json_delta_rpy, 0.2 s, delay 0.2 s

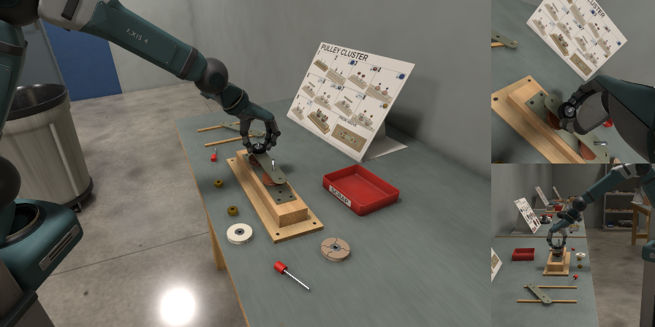R 409 -459 112, 0 0 -100, 58 -81 0, 33, tips 15 22 124, 21 70 125, 5 69 125. Base. Camera -323 -593 505, 84 20 -51, 19 -98 -7

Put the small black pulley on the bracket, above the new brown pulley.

{"arm": {"position": {"x": 0.1, "y": 0.0, "z": -2.0}, "grip": 0.19, "thumb": {"thumb_x": 1.0, "thumb_y": -0.3, "thumb_z": 0.2}}}
